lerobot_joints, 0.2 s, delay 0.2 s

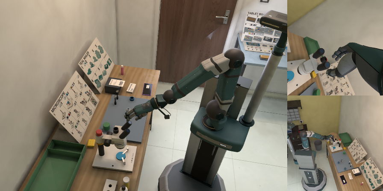R joints 50 -7 140 -17 -20, 366 -365 335, 15 -50 -86, 76 -49 42, 44, tips 15 17 124, 24 76 125, 6 77 125. Torso joints 660. Base. Camera 1155 125 1321, -66 -36 -66, -51 86 4
{"j1.pos": 50.3, "j2.pos": -7.2, "j3.pos": 139.9, "j4.pos": -17.3, "j5.pos": -19.9, "grip.pos": 46, "thumb_x.pos": 15.2, "thumb_y.pos": 17.3, "thumb_z.pos": 124.5, "index_x.pos": 24.1, "index_y.pos": 76.4, "index_z.pos": 125.3, "middle_x.pos": 6.4, "middle_y.pos": 76.7, "middle_z.pos": 125.3, "t1.pos": 659.8, "forward.pos": 0.0, "left.pos": 0.0, "turn_left.pos": 0.0}

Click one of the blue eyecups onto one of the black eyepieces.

{"j1.pos": 59.8, "j2.pos": -12.2, "j3.pos": 131.3, "j4.pos": 7.6, "j5.pos": -18.7, "grip.pos": 51, "thumb_x.pos": 15.2, "thumb_y.pos": 14.7, "thumb_z.pos": 124.4, "index_x.pos": 24.1, "index_y.pos": 78.8, "index_z.pos": 125.3, "middle_x.pos": 6.4, "middle_y.pos": 79.1, "middle_z.pos": 125.3, "t1.pos": 659.7, "forward.pos": 0.0, "left.pos": 0.0, "turn_left.pos": 0.0}
